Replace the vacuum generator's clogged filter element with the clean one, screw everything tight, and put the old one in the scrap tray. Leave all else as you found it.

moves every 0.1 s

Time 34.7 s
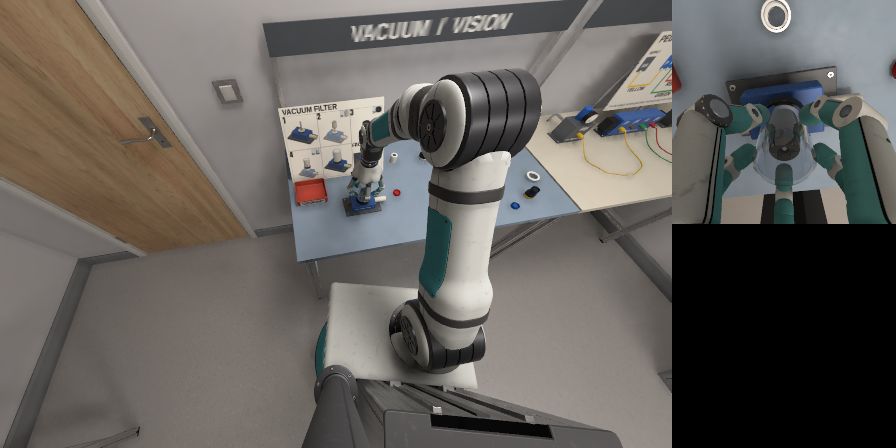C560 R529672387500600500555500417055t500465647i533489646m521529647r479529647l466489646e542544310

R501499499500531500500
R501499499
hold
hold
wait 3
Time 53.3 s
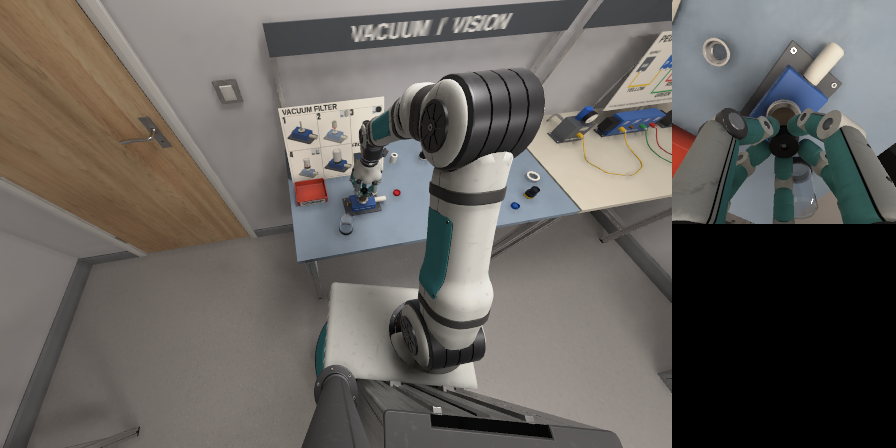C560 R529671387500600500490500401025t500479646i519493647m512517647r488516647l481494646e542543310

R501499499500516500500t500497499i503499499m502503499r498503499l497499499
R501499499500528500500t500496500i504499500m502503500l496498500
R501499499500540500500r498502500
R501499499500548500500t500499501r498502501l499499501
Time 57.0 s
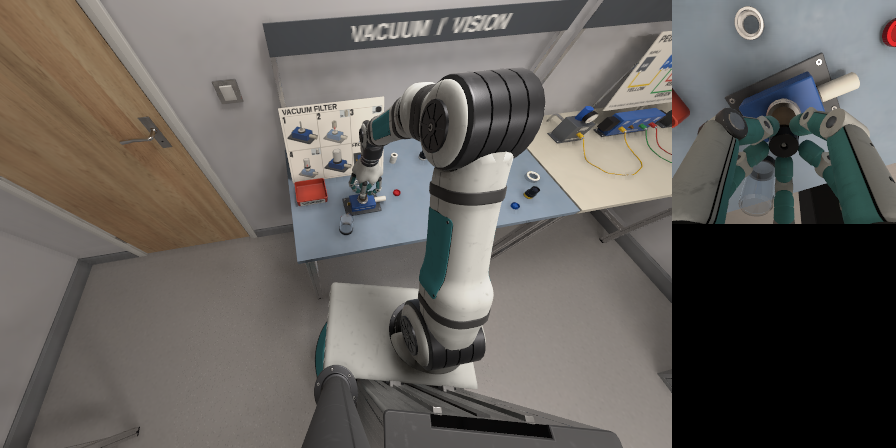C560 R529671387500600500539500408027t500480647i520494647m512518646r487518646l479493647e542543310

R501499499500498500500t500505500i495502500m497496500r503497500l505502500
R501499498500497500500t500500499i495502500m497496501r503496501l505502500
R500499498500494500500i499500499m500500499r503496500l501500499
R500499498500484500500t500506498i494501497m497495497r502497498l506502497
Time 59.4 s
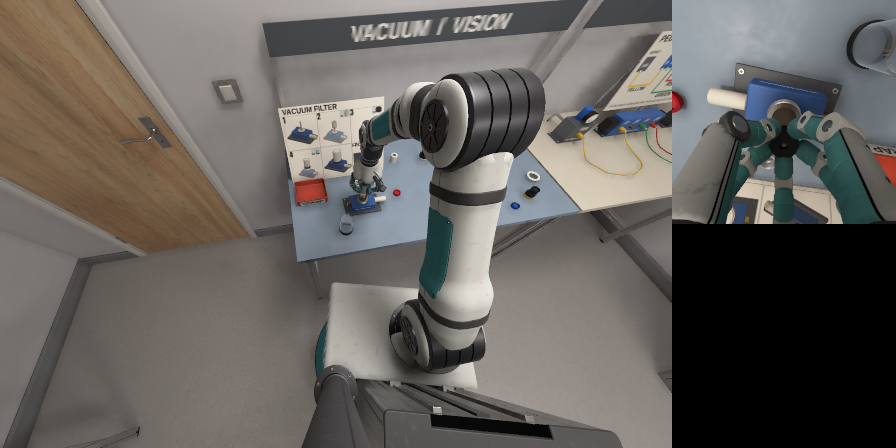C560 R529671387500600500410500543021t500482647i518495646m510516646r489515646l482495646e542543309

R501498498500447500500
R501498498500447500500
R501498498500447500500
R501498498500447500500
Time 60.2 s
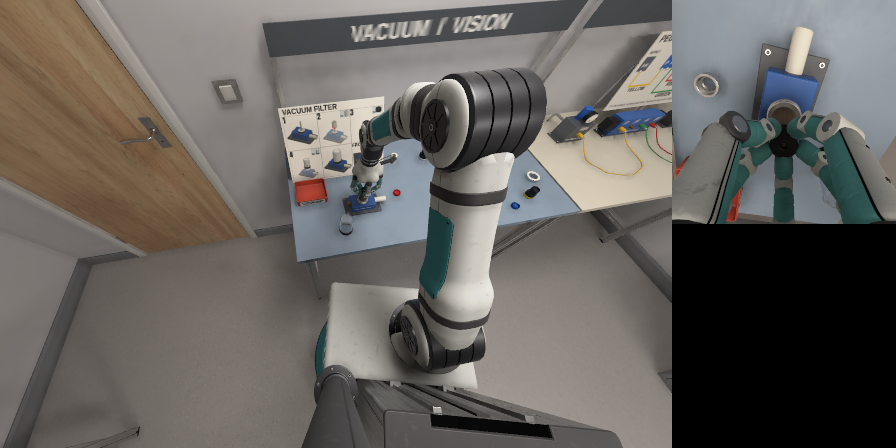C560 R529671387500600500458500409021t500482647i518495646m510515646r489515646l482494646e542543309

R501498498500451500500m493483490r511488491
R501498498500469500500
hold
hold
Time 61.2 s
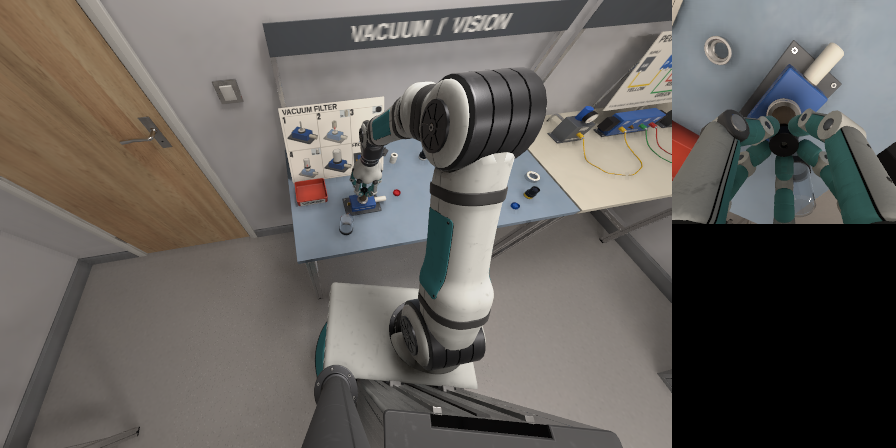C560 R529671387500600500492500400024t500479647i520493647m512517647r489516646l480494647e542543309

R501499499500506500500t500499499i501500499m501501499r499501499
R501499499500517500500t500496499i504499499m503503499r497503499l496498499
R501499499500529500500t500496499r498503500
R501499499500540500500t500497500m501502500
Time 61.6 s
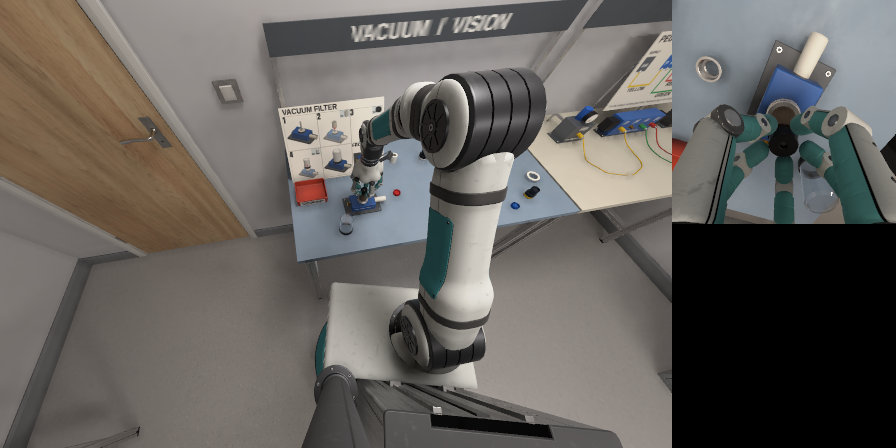C560 R529671387500600500461500408031t500476646i523493646m514519646r487519645l477493646e542543310

R501499499500548500500m500501501l499499501
R501499499500552500500m500500501r499500501
R500499499500553500500r499500501
R500499499500553500500
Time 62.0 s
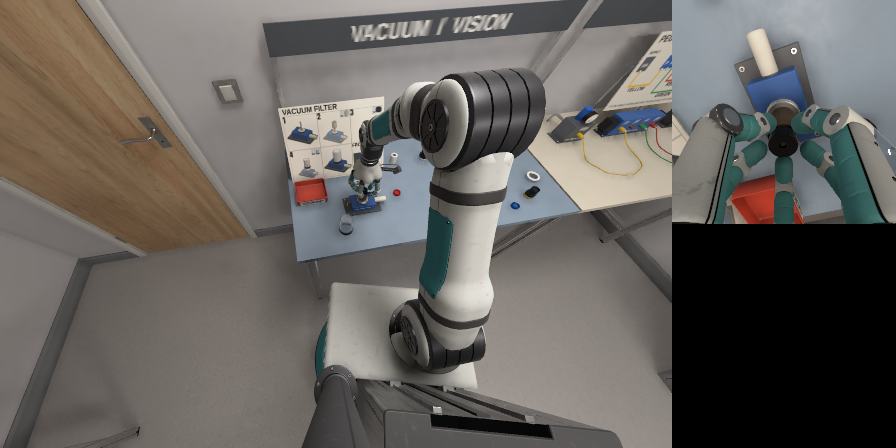C560 R529671387500600500408500461033t500475647i524492646m514519647r486519646l477492647e542543310

R501499499500552500500
R501499499500552500500
R501499499500553500500
R501499499501553500500
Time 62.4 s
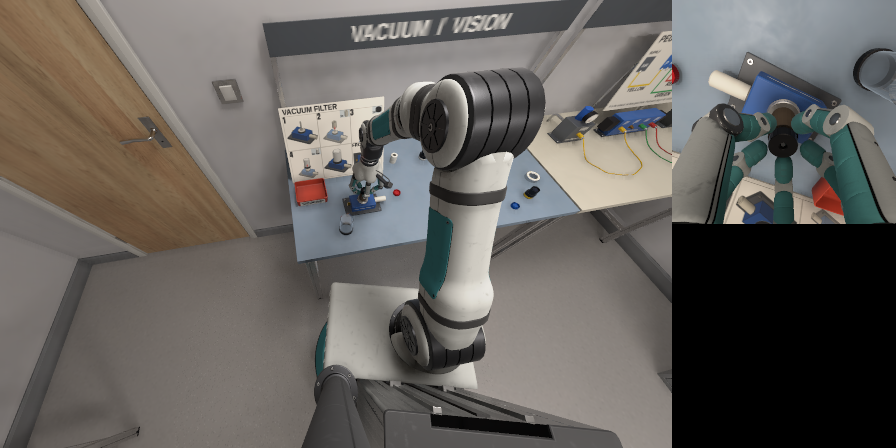C560 R529671387500600500408500538033t500475647i524492646m514519647r486519646l477492647e542543310

R501499499501553500500
R501499499500553500500
R501499499500553500500
R501499499500553500500
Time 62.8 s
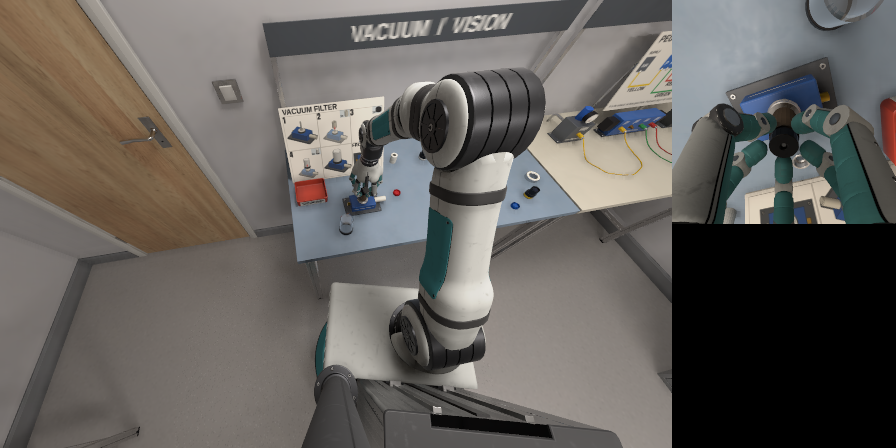C560 R529671387501600500462500593033t500475647i524492646m514519647r486519646l477492647e542543310

R501499499500553500500
R501499499500552500500
R501499499500552500500
R501499499500553500500
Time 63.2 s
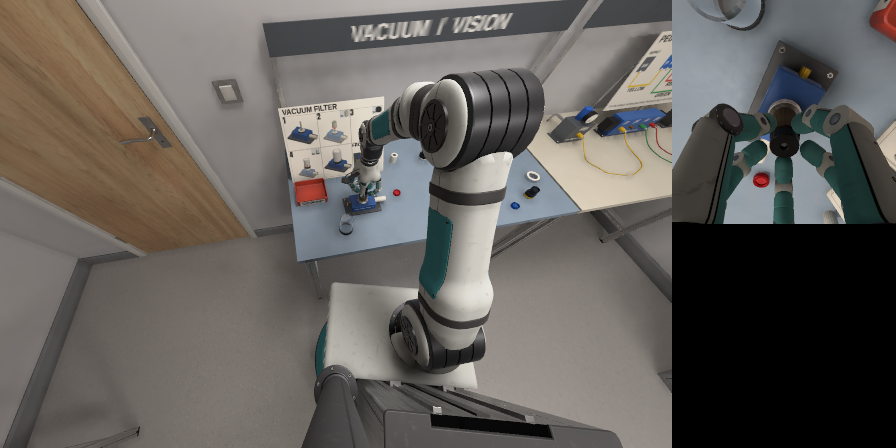C560 R529671387501600499539500592033t500475647i524492646m514519647r486519646l477492647e542543310

R501499499501553500500
R501499499501553500500
R501499499500553501500
R501499499500553501500
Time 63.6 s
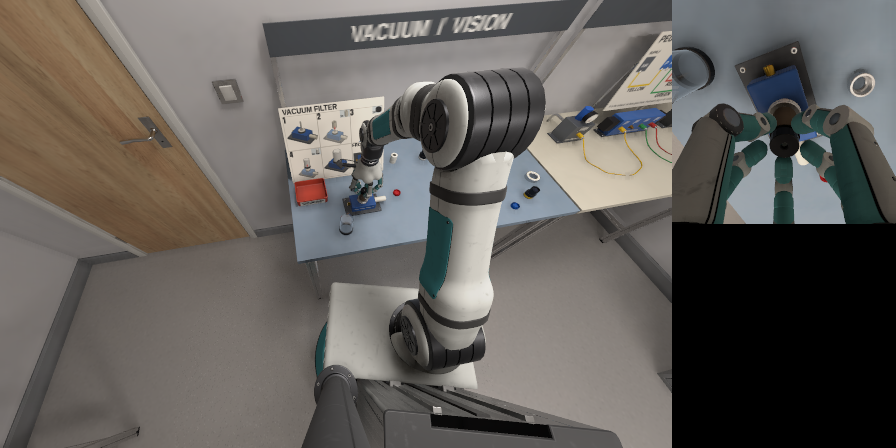C560 R529671387500600499593501537033t500475647i524492646m514519647r486519646l477492647e542543310

R501499499500552500500
R500499498500552499500
R500499499500553500500
R501499499501553500500
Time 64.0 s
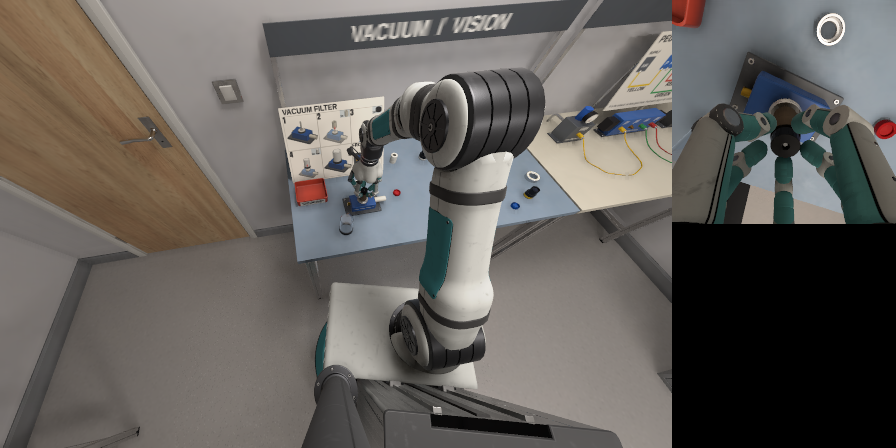C560 R529671387500600500592500460033t500475647i524492646m514519647r486519646l477492647e542543310

R502499499501553500500
R501499499500553500500
R501499499500549500500
R501499499500531500500
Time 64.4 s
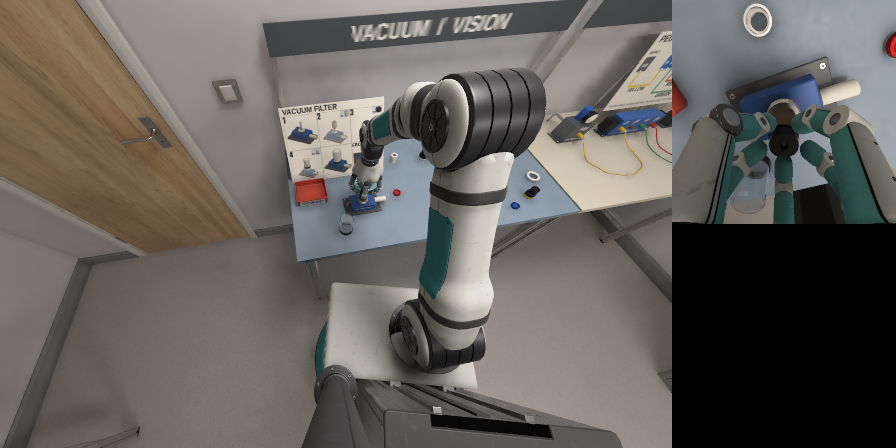C560 R529671387500600500542500409033t500475647i524492646m514519647r486519646l477492647e542543310

hold
hold
hold
Rt500504500i498501500m498497500r502498500l504501500
R500499499500499500500t500505500i496501500m497496500r503496500l505502500
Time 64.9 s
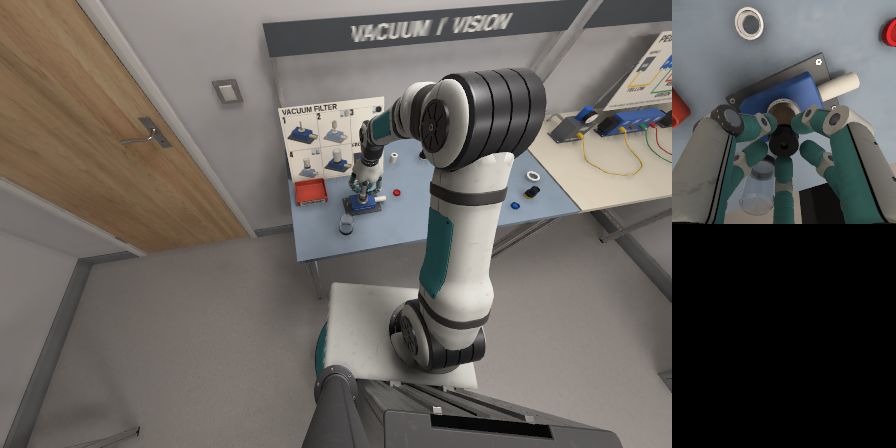C560 R529671387500600500538500408030t500477647i523493646m513518647r486519647l478493647e542543310

R500499499500498500500t500505500m497496500l505502500
Rt500505500i496501501m497496500r503496500l506502500
R501499499500497500500t500505500i496501501m500499500r503496500l506502500
R501499499500494500500t500500499i495502500m500500499r501500500l501500499
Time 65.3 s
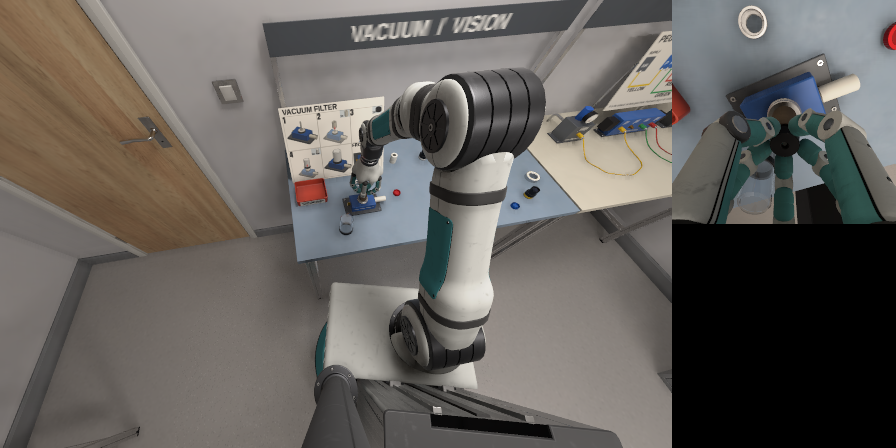C560 R528671387500600500542500409024t500481648i520494648m512517648r488516648l482494648e542543310

R501499498500484500500t500504497i495502497m496494496r503496497l506502496
R501500498500472500500t500509495i489503493m491488493r507490493l513505492
R501499499500460500500t500513494i485505490m489485491r510487491l517506490
R501498499500451501500t500511495i487504492m492487493r509489493l515506492
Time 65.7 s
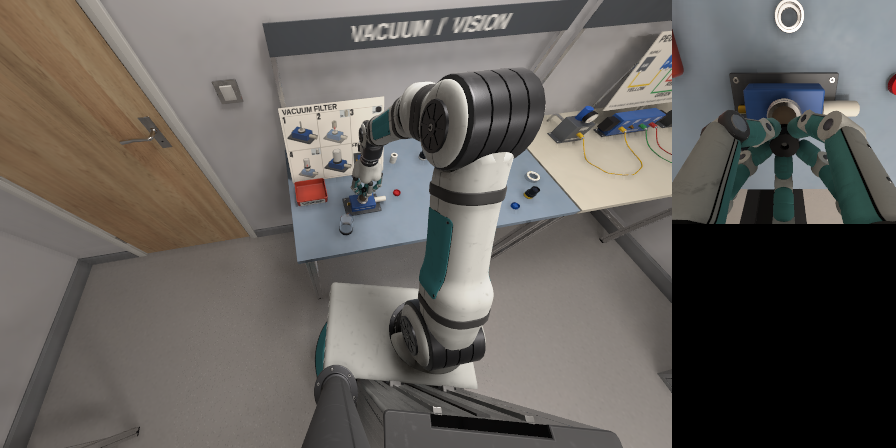C560 R529671387500600500579500439021t500482646i518494646m510516647r489515646l483494647e542543310

R501498499500448501500t500511494i486504492m491486491r510488492l516506491
R501498499500448500500t500512494i484505491m490484490r511486491l518506490
R501498499500447500500t500513493i483505490m490483489r511486490l519506489
R501498499500447500500
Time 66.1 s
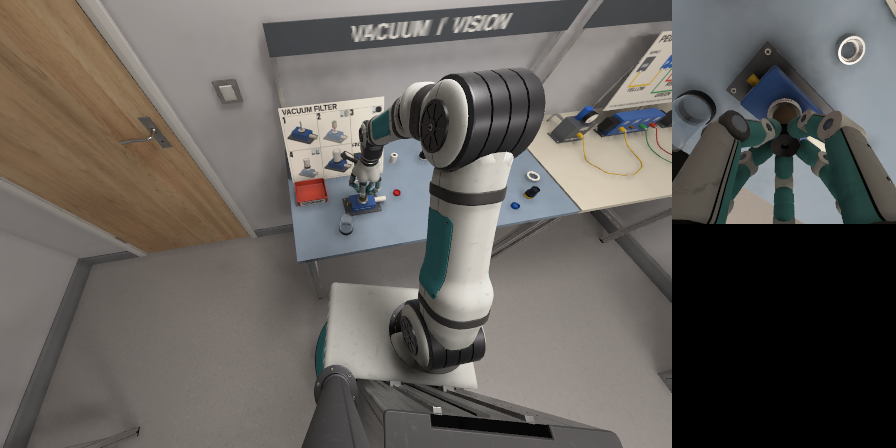C560 R529671387500600499599500513021t500482646i518494646m511516647r489515646l483495647e542543310

R501498499500447501500
R501498499500447501500
R500498499500447500500
R500498499500447500500
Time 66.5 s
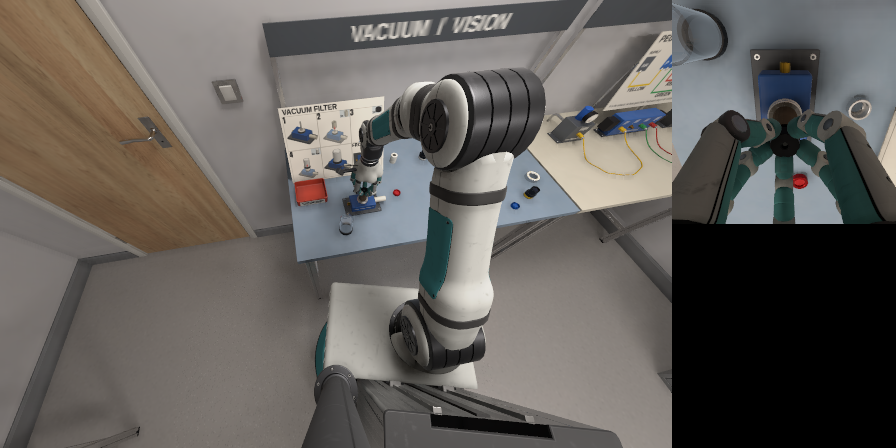C560 R529671387500600500561500579021t500482646i518494646m511516647r490515646l483495647e542543310

R500498499500447501500
R500498499500447501500
R500498499500447500500
R500498499500448500500i484506490r510485490l519504489
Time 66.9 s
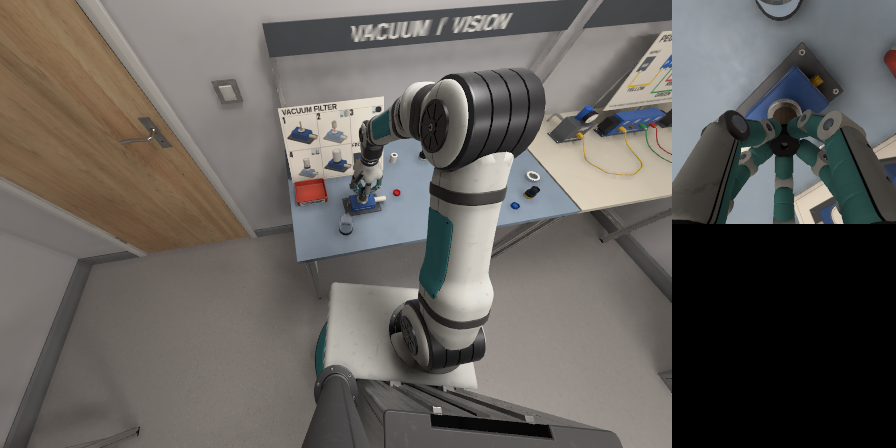C560 R529671387500600500486500599021t500482646i518494646m511516646r489515646l483495647e542543310

R500498498500448500500
R500498498500447500500
R500498498500447500500
R500498498500447500500
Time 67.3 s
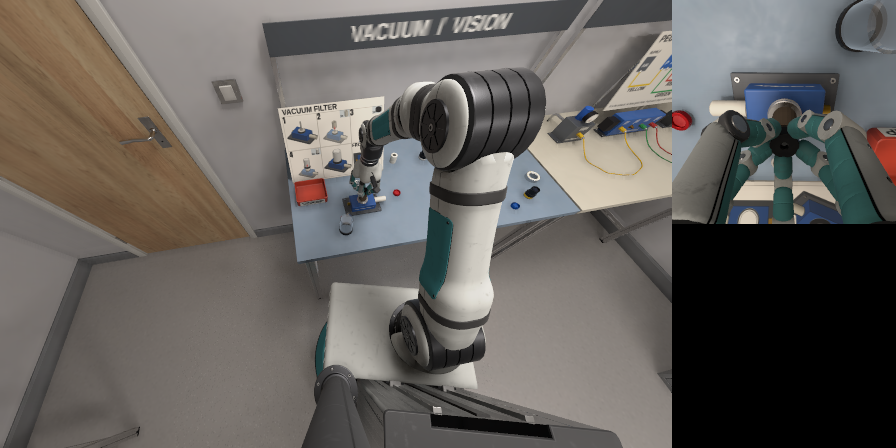C560 R529671387501600500420500560021t500482646i518494646m510516646r489514646l483494647e542543309

R500498498500447500500
R500498498499447500500
R501498498499447500500
R501498498500447500500m492483490r512487490l519506489
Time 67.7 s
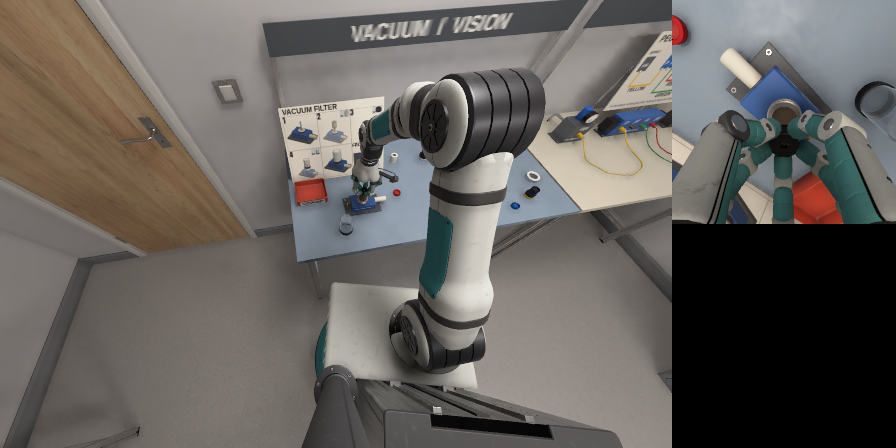C560 R529671387501600500401501485021t500482646i518494646m510516646r489514646l483494647e542543309

R501498498500447501500
R501498498500447500500
R501498498500447500500
R501498498500447500500
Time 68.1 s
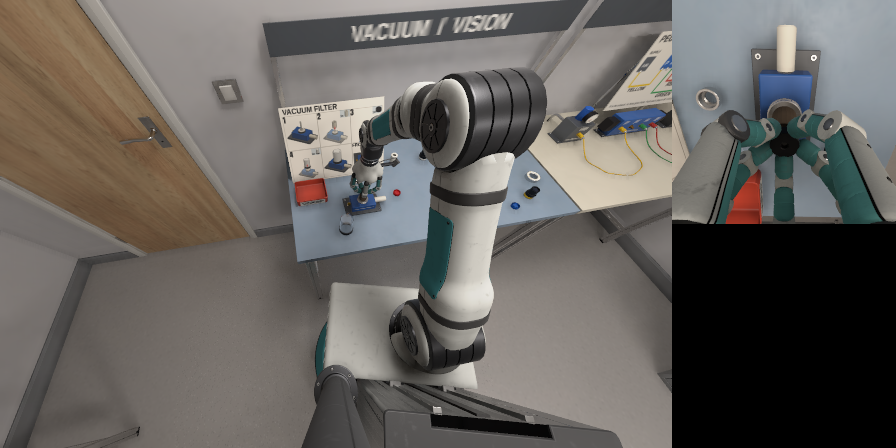C560 R529671387500600500441500419021t500482646i518494646m511515646r490514646l483495647e542543309

R501498498500448500500
R501498498500451500500
R501498498500469500500
R501498498500489500500
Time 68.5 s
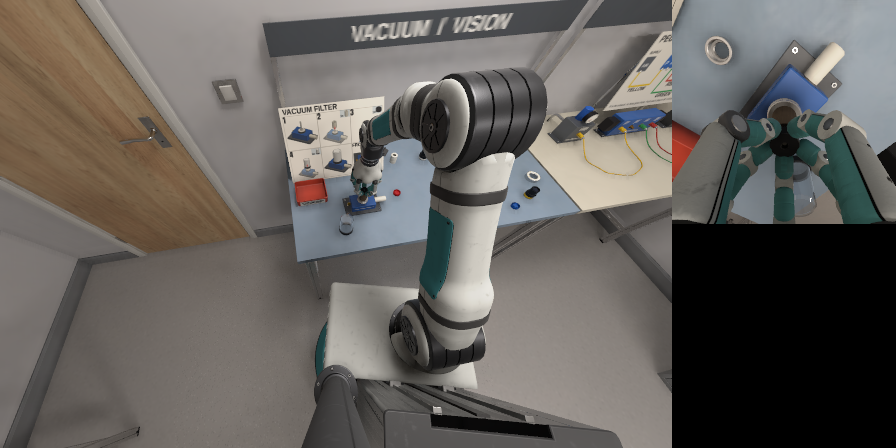C560 R529671387500600500494500400020t500482647i518494646m511515646r490514646l483495647e542543309

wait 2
Rt500507497i491503496m495492496r505493496l510502495
R501498499500501500500t500501500i499500500m499500500r500499500l501500500
R501498499500502500500t500499500i501500500m500501500r500501500l499500500
R501498499500502500500r500501500
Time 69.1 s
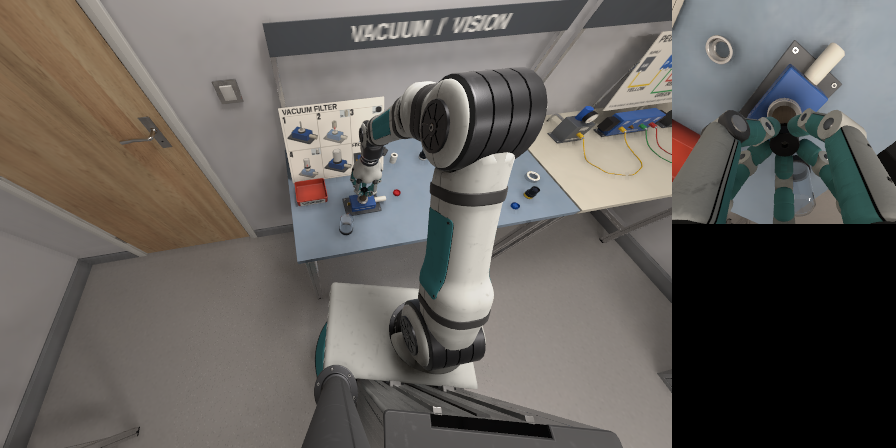C560 R529671387500600500493500400023t500480647i520493647m512516647r489515647l482494648e542543309

R501499499500503500500t500499499i501500499m501500499r500501499l500500499
R501499499500506500500m501501499l499500499
R501499499500516500500t500496499i504499499m503503499r498503499l496499499
R501499499500528500500m502503500
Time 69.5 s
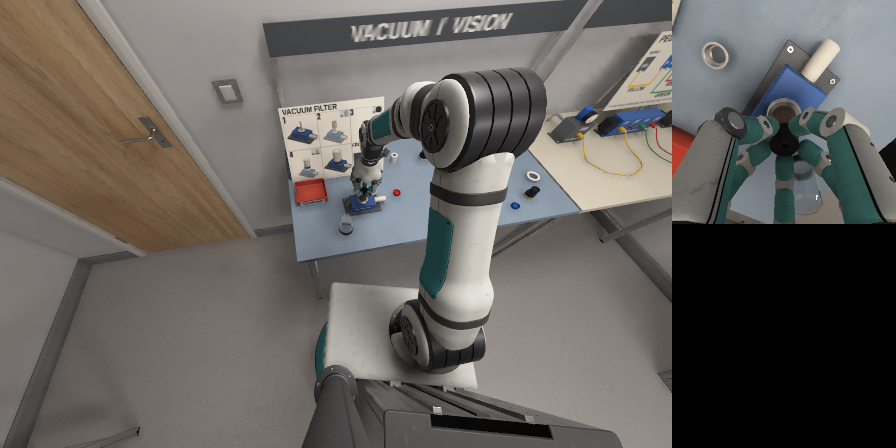C560 R529671387500600500481500402026t500478646i521493646m513517646r488517646l480494647e542543309

R501499499500540500500i503499500r498502500
R501499499500549500500i501500501
R501499499500552500500r499501501
R501499499500553500500
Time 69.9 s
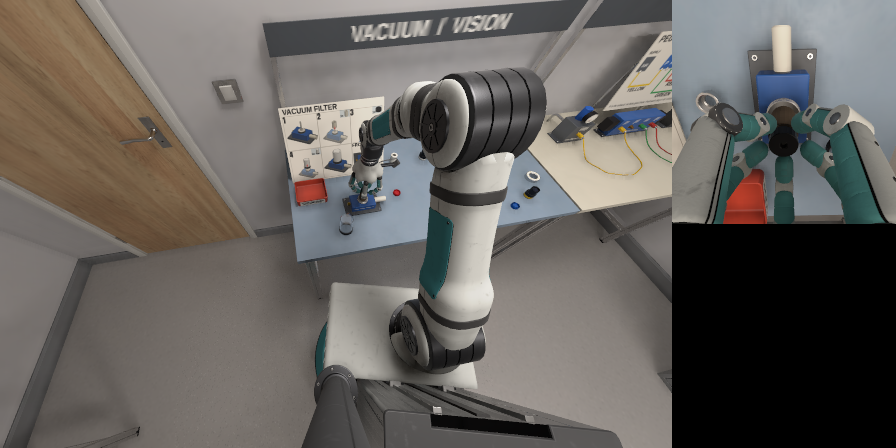C560 R529671387500600500423500436032t500475646i524492646m514519646r487519646l477493646e542543309

R501499499500553500500
R501499499500553500500
R501499499500553500500
R501499499500552500500
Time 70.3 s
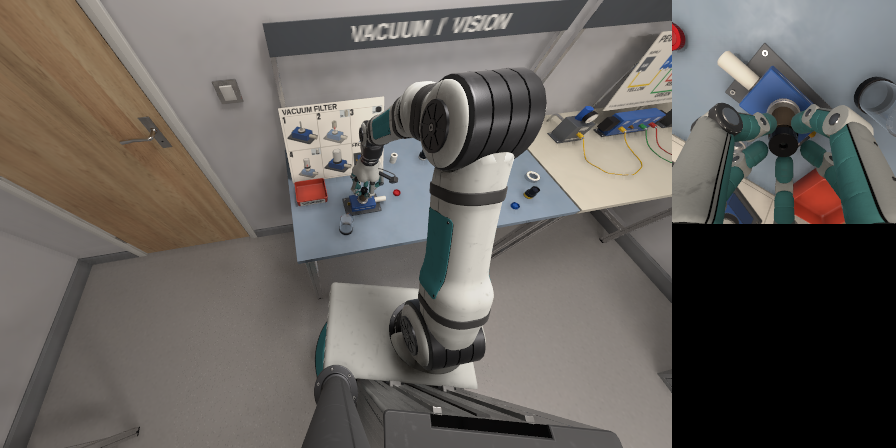C560 R529671387500600500400500510032t500475646i524492647m514519646r486519647l477493646e542543310

R501499499500552500500
R501499499500553500500
R501499499500553500500
R501499499500553500500
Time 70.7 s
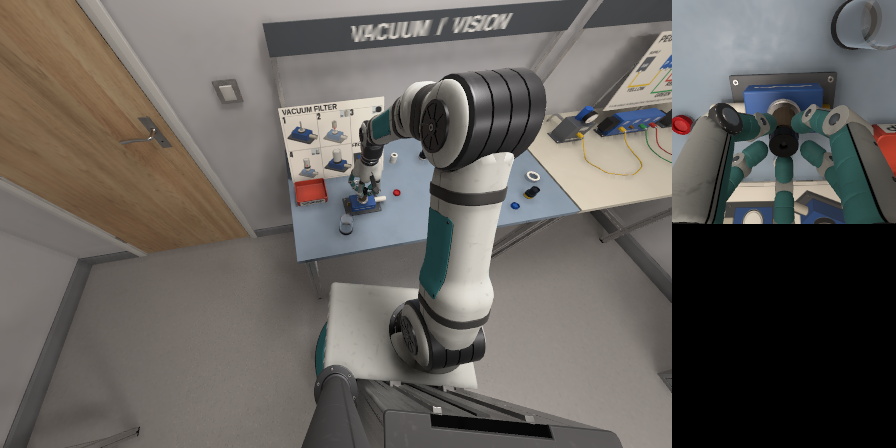C560 R529671387500600500437500577032t500475646i524492647m514519646r486519647l477493646e542543310

R501499499500553500500
R501499499500553500500
R501499499500552500500
R501499499500552500500
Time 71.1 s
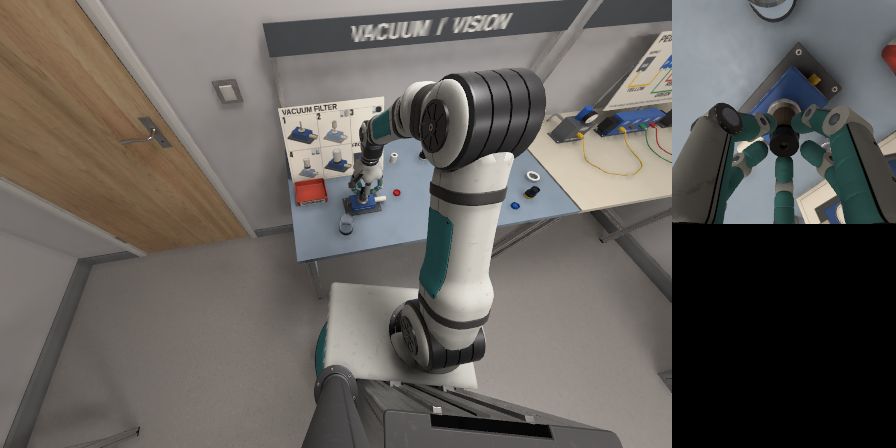C560 R529671387500600499510501599032t500475646i524492647m514519646r486519647l477493646e542543310

R501499499500553500500
R501499499500553500500
R501499499501553500500
R500499499501553500500
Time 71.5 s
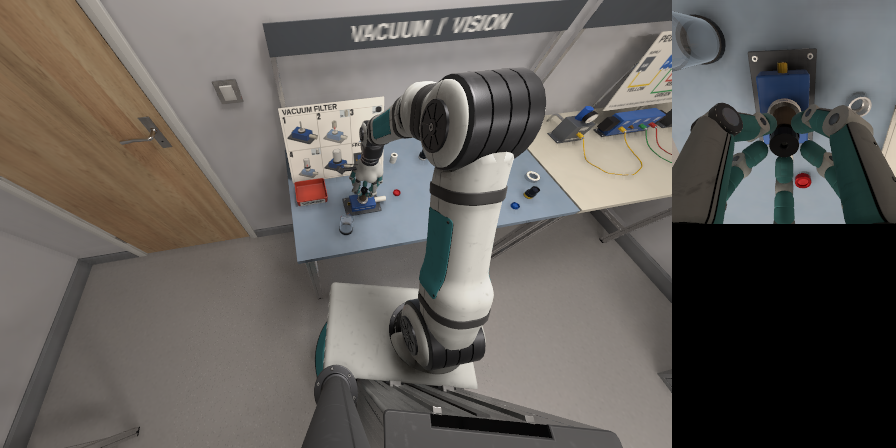C560 R529671387500600500578500562032t500475646i524492647m514519646r486519647l477493646e542543310

R500499498500552500500
R501499498500552500500
R501499499500553500500
R501498499500553500500
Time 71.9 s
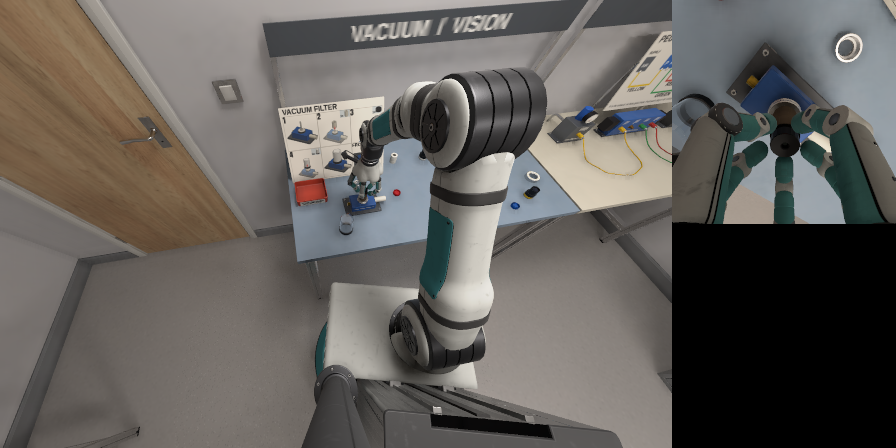C560 R529671387500600500599500489032t500475646i524492647m514519646r486519647l477493646e542543309

R501499499500553500500
R501499499500553500500
R501499499500553500500
R501499499500549500500
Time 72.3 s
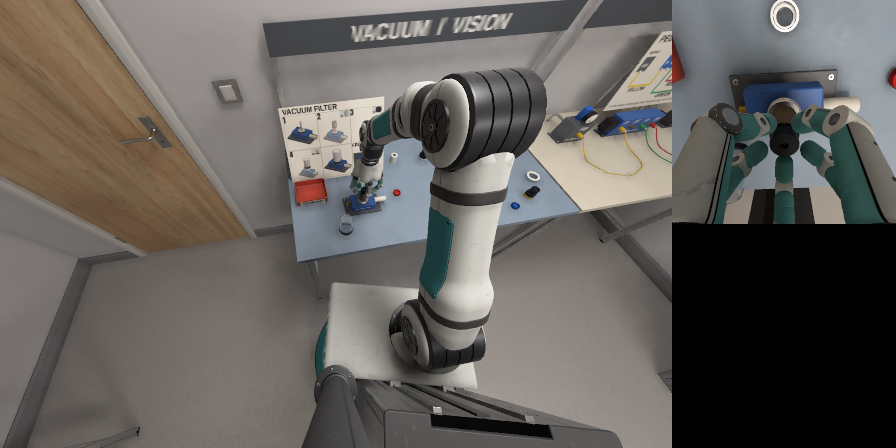C560 R529671387500600500562500421032t500475646i524492647m514519646r486519647l477493646e542543310

R501499499500530500500
R501499499500511500500
hold
hold
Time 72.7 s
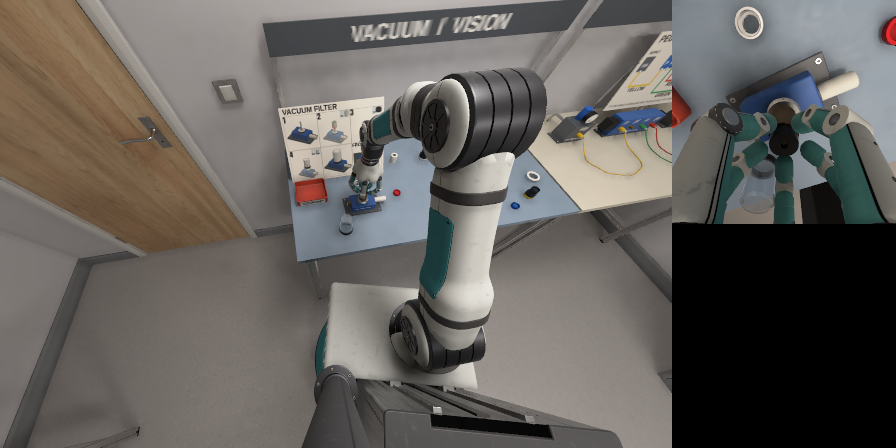C560 R529671387500600500538500407032t500475646i524492647m514519646r486519647l477493646e542543310

R501499499501499500500i499501500m499499500r501498500l501500500
R501499499501498500500t500504500i495502500m497496500r503496500l504501500
hold
R500499499500498500500i495501500m497496500r503496500l504501500
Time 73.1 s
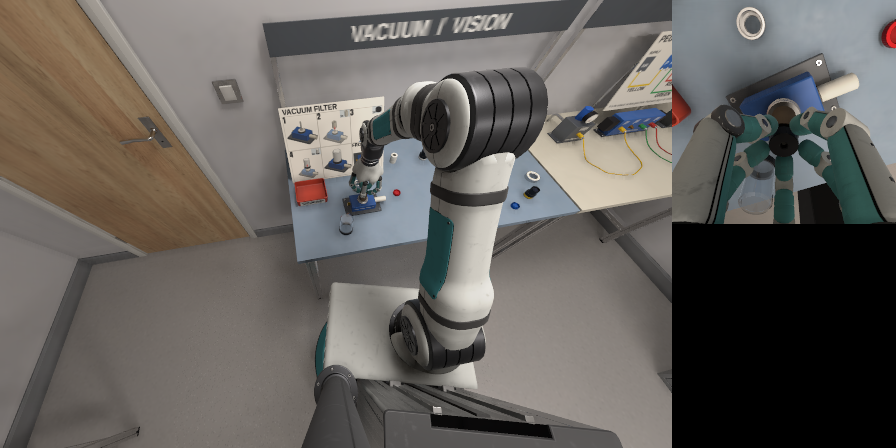C560 R529671387500600500539500408026t500478646i521493647m512517647r488517647l479494647e542543309

R500499499500497500500t500504501i495502500m497496500r503496500l505501500
R501499499500494500500i499500500m499500500r500499500
R501499499500484500500t500501500i498501499m499499499r501498499l501500499
R501500499500472500500t500504497i491502495m495492495r506492495l507503495
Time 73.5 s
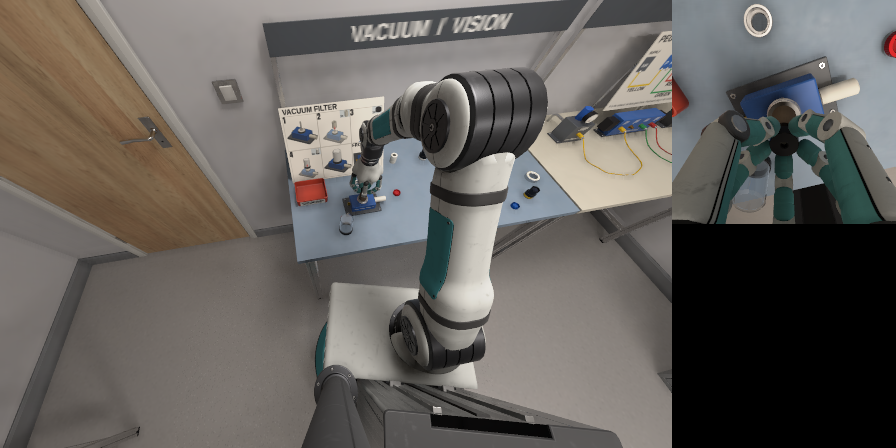C560 R529670387500600500551500414024t500480647i520494648m511517647r488516648l481494647e542543309

R501500499500460500500t500509495i485504492m491486492r510487492l514505492
R501499499500452500500t500509495i485504492r510487492
R501498499500448500500t500510495i484505491m491486492r511487491l515506492
R500498499500447500500t500511494i482506490m491485490r512486490l516506491
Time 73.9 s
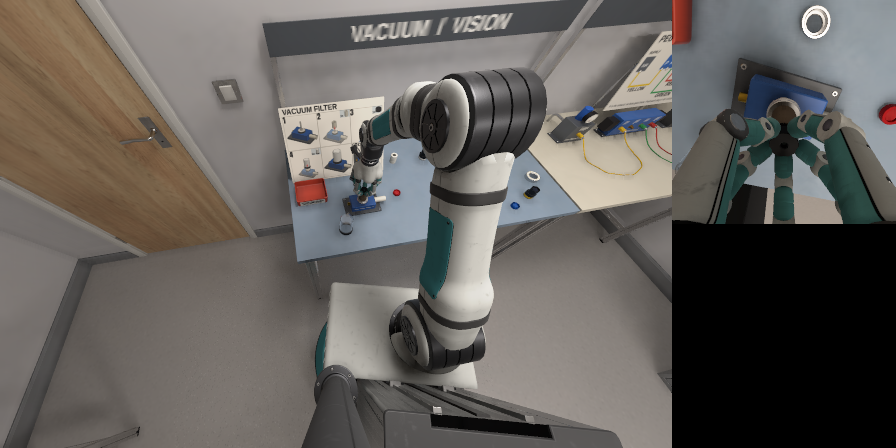C560 R529671387500600500593500464021t500481646i518494647m510515647r489514647l482494646e542543309

R500498499500447501500t500512493m490484489r512485489l517506490
R500498499500447501500
R500498499500447500500
R500498499500447500500
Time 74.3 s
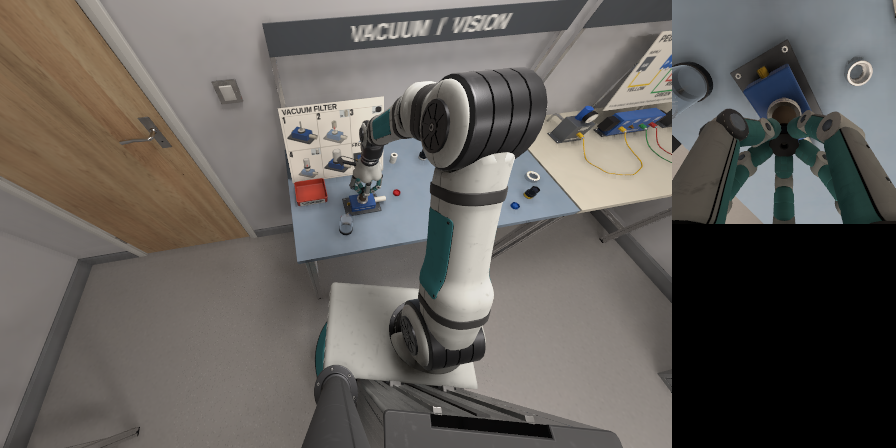C560 R529671387500600500591500541020t500481646i518494646m510515646r489514647l482495646e542543309

R500498499500448500500
R500498498500448500500
R500498498500447500500
R500498498499447500500
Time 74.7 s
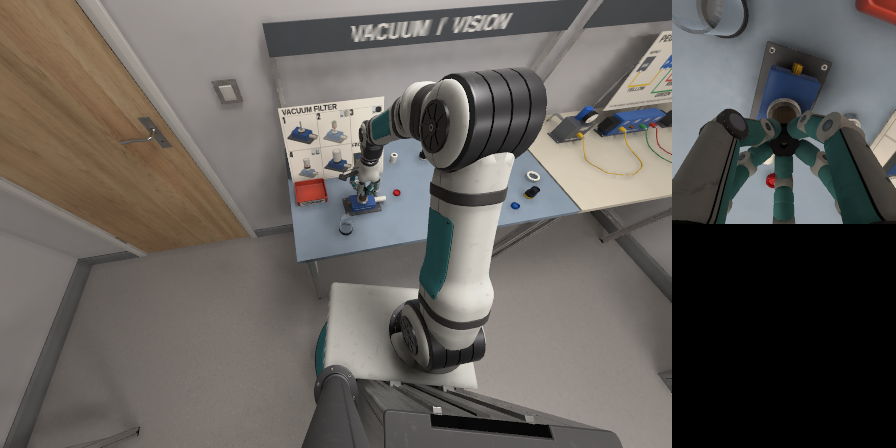C560 R529671387500600500535500594020t500481646i518494646m510515646r489514647l482495646e542543309

R500498498499447500500
R501498498500447501500t500511494m492483490r513485489
R501498498500447501500
R501498498500447500500
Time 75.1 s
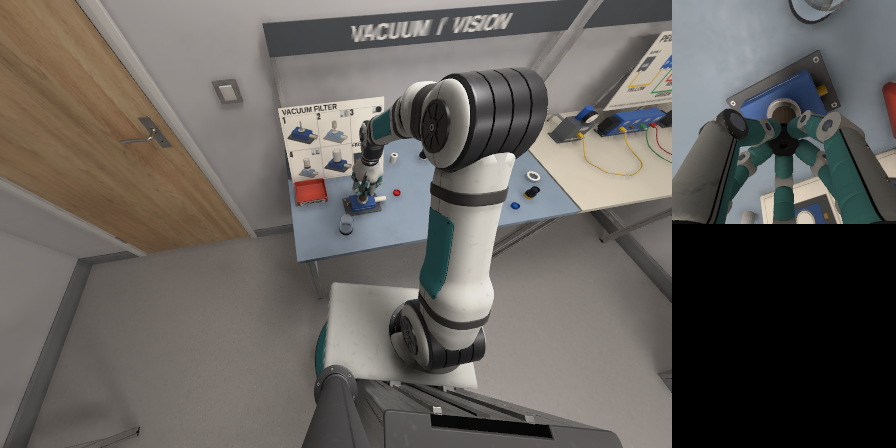C560 R529670387500600500458500591020t500481646i518494647m510515646r490514647l482495646e542543309

R500498498500447500500
R500498498500447500500
R501498498500448500500
R501498498500448500500
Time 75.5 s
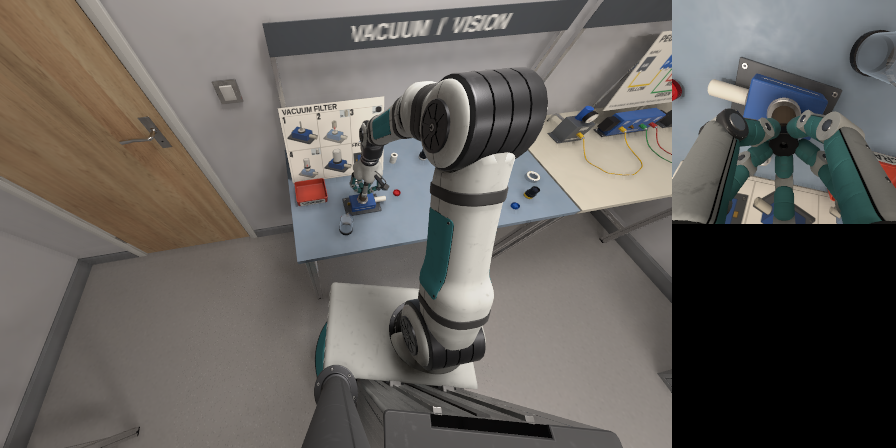C560 R529670387500600500406500534020t500481646i518494647m511515646r490514647l482495646e542543309

R501498498500447500500
R501498498500447499500
R501498498500447499500
R501498498500447500500
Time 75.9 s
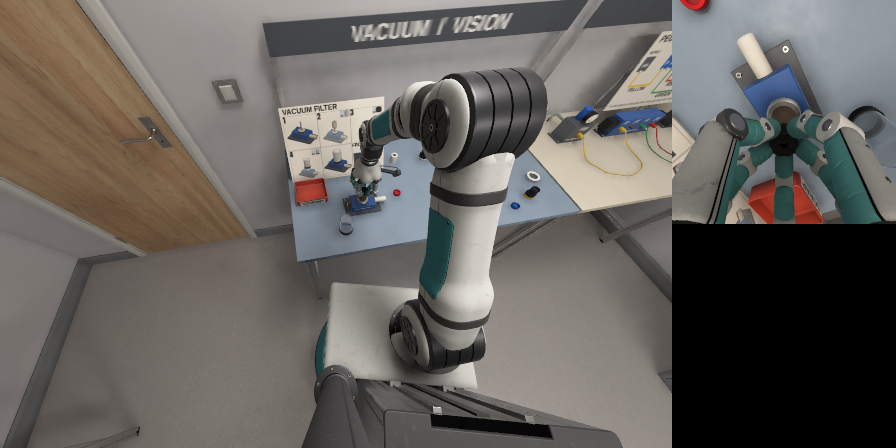C560 R529670387500600500410501457020t500481646i518494647m511515646r490514647l482495646e542543309

R501498498500447500500
R501498499500447500500
R501498499500447500500i483507490l517504490
R501498499500451500500
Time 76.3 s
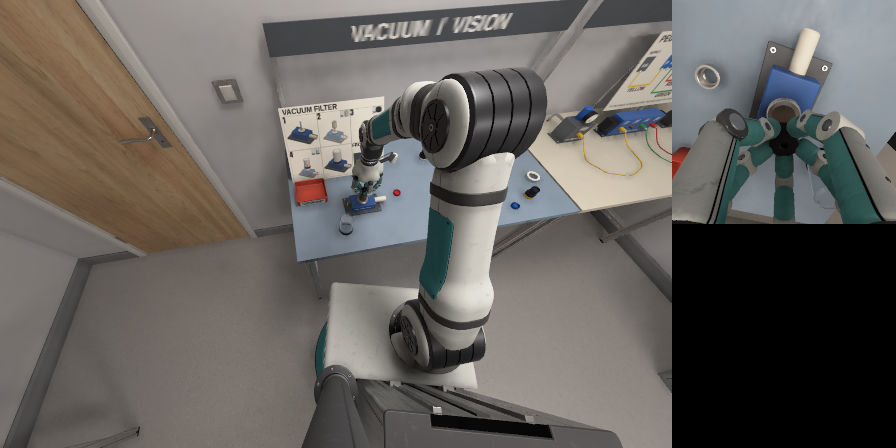C560 R529670387500600500467500406020t500481646i518494647m511514646r490514647l482495646e542543309

R501498499500469500500
hold
hold
hold
hold
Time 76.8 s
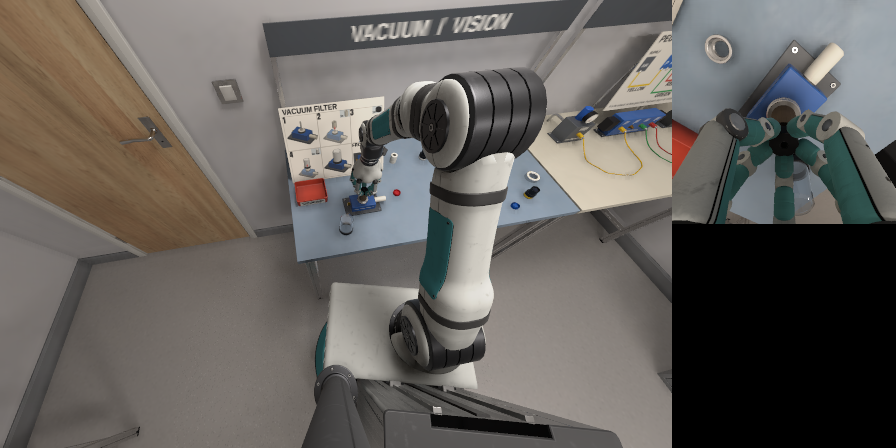C560 R529670387500600500494500400020t500481646i518494647m511514646r490514647l483494646e542543309

hold
R501497499
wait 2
Rt500506497i491504495m495492495r506492495l509502496
R501497499500501500500t500499500i499500500m500499500r500499500l501500500
Ri501500500m500501500r500501500l499500500
R501498499501502501500r500501500
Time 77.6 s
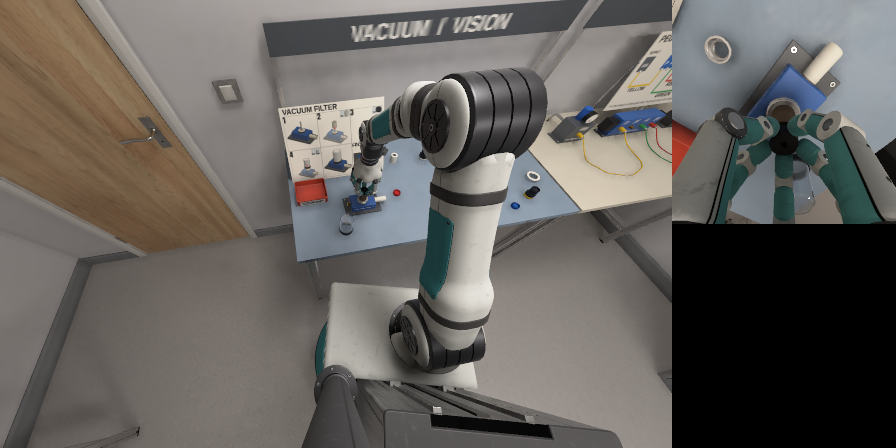C560 R529670387500600500493500400023t500479646i520493647m512516647r489515647l481494647e542543309

R501498499501503501500t500500499i500500499m500500499r500501499l500500499
R501499499500506500500t500499499i501500499m501500499l499500499
R501499499500516500500t500496500i503499499m502502499r498502499l497499499
R501499499500528500500t500497500
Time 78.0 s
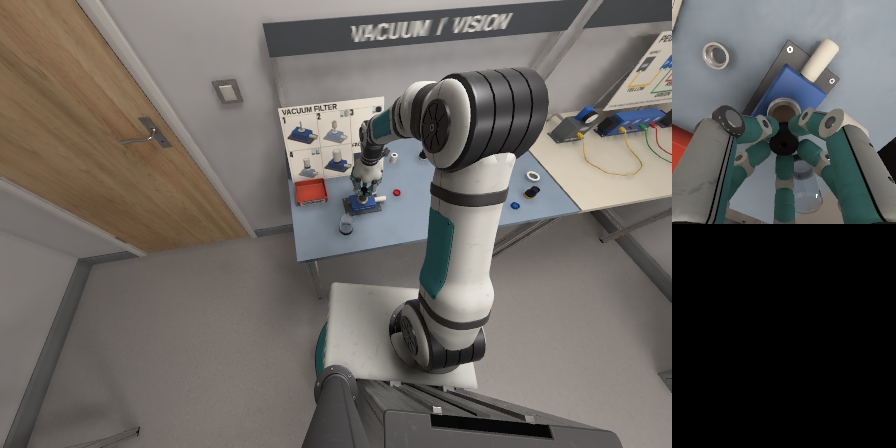C560 R529670387500600500480500402026t500478646i521493647m513517646r489517647l480494646e542543309

R501499499500540500500t500499500m501502500l498499500
R501499499500548500500t500501500m501502500r498502500
R501499499500552500500t500500501
R501499499500553500500l499500501
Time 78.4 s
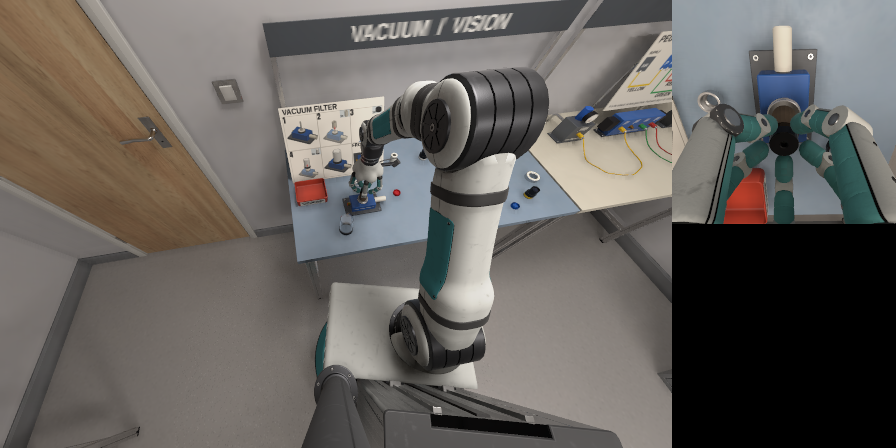C560 R529670387500600500423500436031t500477646i523492646m514519646r486519646l478493646e542543309

R501499499500553500500
R500499499500553500500
R500499499500553500500
R501499499500553500500
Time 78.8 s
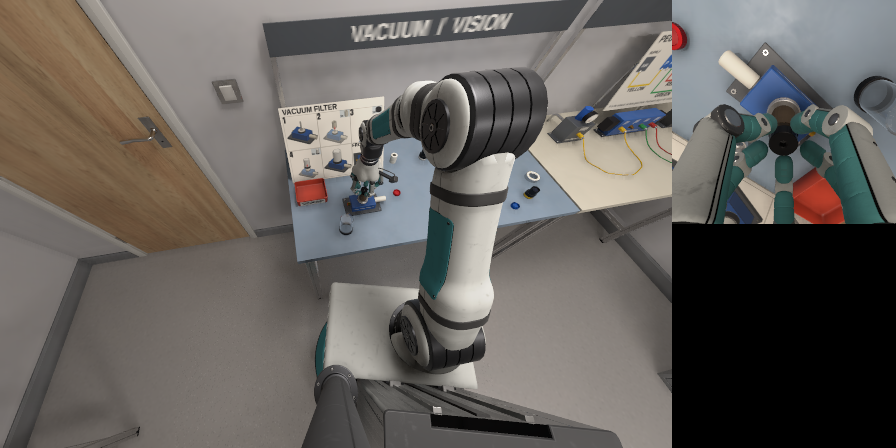C560 R528670387500600500401500510032t500476647i523492646m514519646r486519646l477493647e542543309

R501499499500553500500
R501499499500553500500
R501499499500553500500
R501499499500553500500
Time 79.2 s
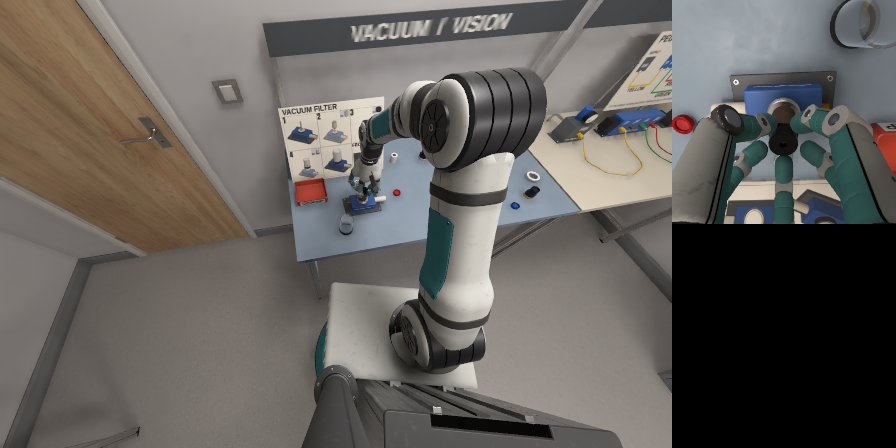C560 R529670387501600500437501578032t500476647i523492646m514519646r486519646l477493647e542543309

R501499499501553500500
R501499499501553500500
R501499498500553500500
R501499499500553501500
